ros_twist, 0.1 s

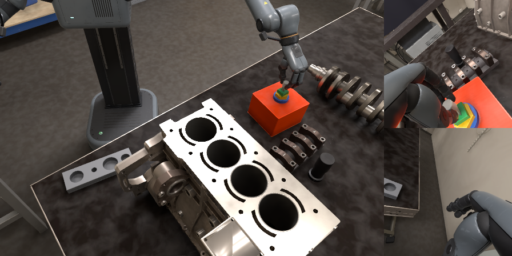R 542 -251 947, 0 0 -100, 100 0 0, 96, tips 17 -13 122, 29 106 123, 6 107 125, -18 107 121. L 477 702 883, 3 -4 -100, -90 -44 -1, 11, tips 17 -32 123, 25 -61 125, 6 -58 124, -14 -43 56. Camera 1214 274 1568, -63 8 -77, 10 100 3

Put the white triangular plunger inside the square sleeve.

right_twist: {linear: {x: 0.000, y: 0.000, z: 0.000}, angular: {x: 0.00, y: 0.00, z: 0.00}}
right_gripper: {position: 0.096}
right_thumb: {thumb_x: 0.000, thumb_y: 0.000, thumb_z: 0.000}
right_index: {index_x: 0.000, index_y: 0.000, index_z: 0.000}
right_middle: {middle_x: 0.000, middle_y: 0.000, middle_z: 0.000}
right_ring: {ring_x: 0.000, ring_y: 0.000, ring_z: 0.000}
left_twist: {linear: {x: 0.002, y: 0.001, z: -0.047}, angular: {x: 0.00, y: 0.00, z: 0.00}}
left_gripper: {position: 0.000}
left_thumb: {thumb_x: 0.000, thumb_y: 0.000, thumb_z: 0.000}
left_index: {index_x: 0.000, index_y: 0.000, index_z: 0.000}
left_middle: {middle_x: 0.000, middle_y: 0.000, middle_z: 0.000}
left_ring: {ring_x: 0.000, ring_y: 0.000, ring_z: 0.000}
